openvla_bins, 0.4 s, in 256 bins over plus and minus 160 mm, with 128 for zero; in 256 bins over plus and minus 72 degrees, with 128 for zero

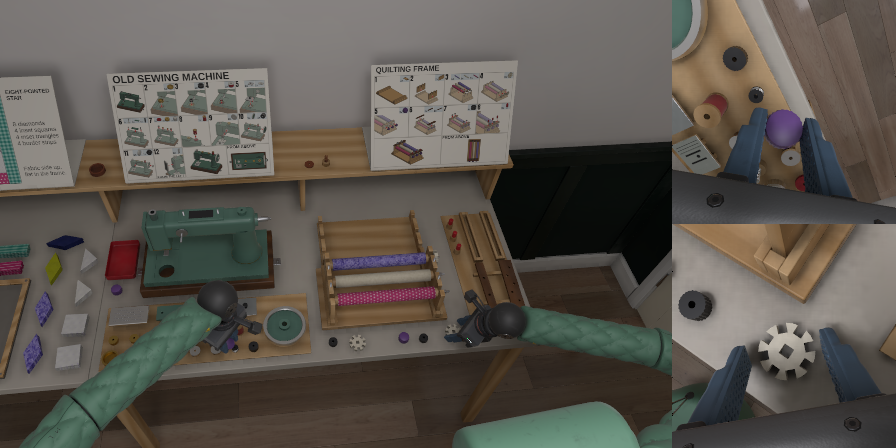R 334 296 1525, -42 28 86, 63 -59 50, 56. L -268 297 1368, -4 62 78, -53 65 -54, 28. Base. Camera 1391, 4 -62 -78

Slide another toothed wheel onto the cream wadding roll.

127 130 133 128 128 128 153 128 128 128 128 128 128 2 128 128 128
